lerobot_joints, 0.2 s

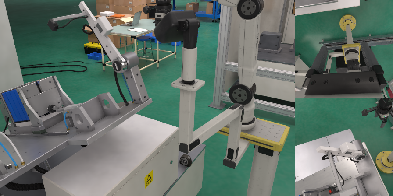R joints -5 -3 87 0 96 5, 459 28 871, 0 0 -100, 0 -100 0, 68. Camera -150 1005 1122, 53 -73 -43, -82 -57 -3
{"j1.pos": -4.5, "j2.pos": -3.0, "j3.pos": 87.4, "j4.pos": 0.0, "j5.pos": 95.6, "j6.pos": 4.5, "grip.pos": 100}

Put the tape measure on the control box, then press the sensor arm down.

{"j1.pos": -1.2, "j2.pos": -4.6, "j3.pos": 94.0, "j4.pos": 0.0, "j5.pos": 90.6, "j6.pos": 1.2, "grip.pos": 100}
